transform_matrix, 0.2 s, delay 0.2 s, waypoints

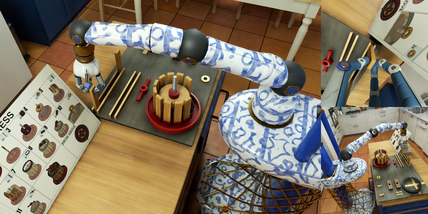R 695 172 140, 9 1 -100, 100 2 10, 9, tips 0 -22 147, 7 3 148, -7 3 148. Base. Camera 205 748 938, 22 -58 -79, -94 -35 0
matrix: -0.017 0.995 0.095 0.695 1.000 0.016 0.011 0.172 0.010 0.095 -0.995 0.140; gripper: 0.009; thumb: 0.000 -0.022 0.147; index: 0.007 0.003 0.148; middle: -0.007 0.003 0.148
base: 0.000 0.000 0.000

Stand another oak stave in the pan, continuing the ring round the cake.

matrix: -0.018 0.996 0.088 0.696 1.000 0.017 0.009 0.173 0.007 0.088 -0.996 0.152; gripper: 0.026; thumb: 0.000 0.003 0.133; index: -0.026 -0.015 0.119; middle: 0.026 -0.015 0.119
